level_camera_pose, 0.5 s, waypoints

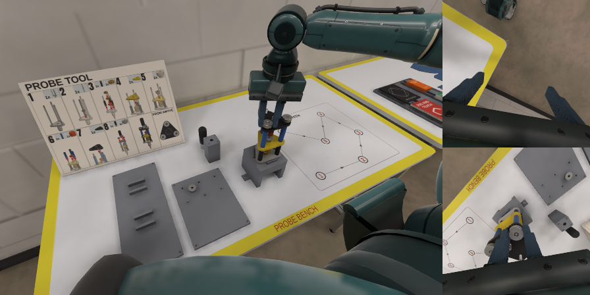R 116 320 403, 0 100 0, -100 0 5, 24. L -433 390 -14, 0 100 0, -74 1 -68, 110. Base. Head -26 46. Camera 1358, 0 72 70, 100 0 0
R529580351500600500400500505024 L392598247500600500426501432110 B500500500 E500500

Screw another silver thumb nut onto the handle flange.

R529580351500600500405500531000
